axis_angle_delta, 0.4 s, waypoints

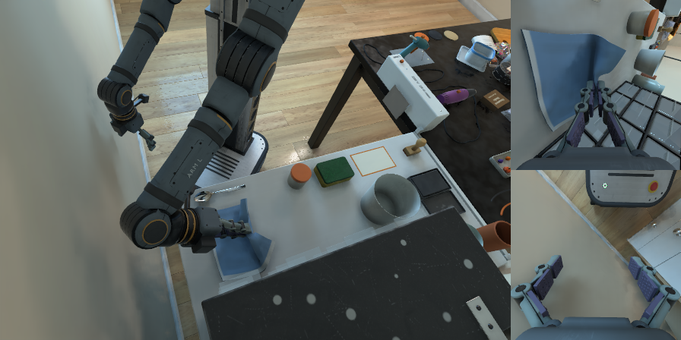R 314 -155 654, 0 0 -100, 0 100 0, 106. L 482 304 851, -46 60 -65, -52 42 75, 4. Camera 655 334 1450, -48 -10 -87, -42 90 13

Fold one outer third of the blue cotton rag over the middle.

right position: 0.0 0.0 0.0; rotation: 0.47 -0.88 0.07 0.1; gripper: 10.6
left position: 0.8 -0.7 -1.2; rotation: 0.59 -0.81 -0.05 2.1; gripper: 0.0
